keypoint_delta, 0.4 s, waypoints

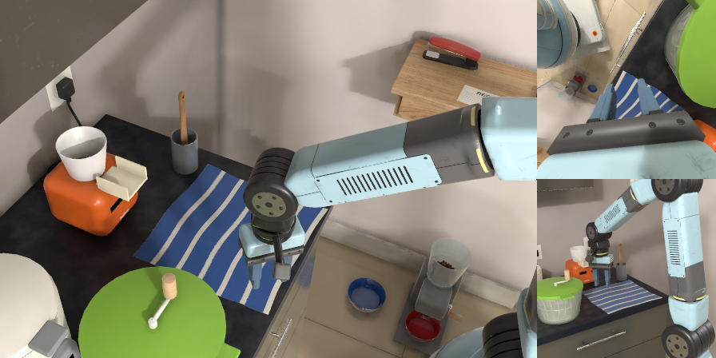R 48 867 609, 0 100 -1, -95 0 -32, 39. Camera 1024, 4 72 69, 100 -6 0

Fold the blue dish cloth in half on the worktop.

R501533512497499476504500530
